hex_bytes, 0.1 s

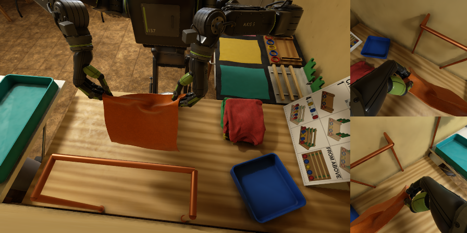R -214 434 344, 63 74 -24, -72 44 -54, 0, tips 16 42 123, 22 56 125, 3 57 125, -13 51 122, -28 53 110. L 4 433 324, -68 73 -8, -56 -45 70, 0, tips 16 -44 122, 21 -58 126, 5 -56 126, -13 -50 122, -28 -52 109. Base. Camera 812, 0 86 52, 100 0 0

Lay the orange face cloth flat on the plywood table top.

7D37FB8108167A4817FFF8008008008008008008008008008008008008008008007DC7F881C7F47B37DFFFF800800800800800800800800800800800800800800800800800800
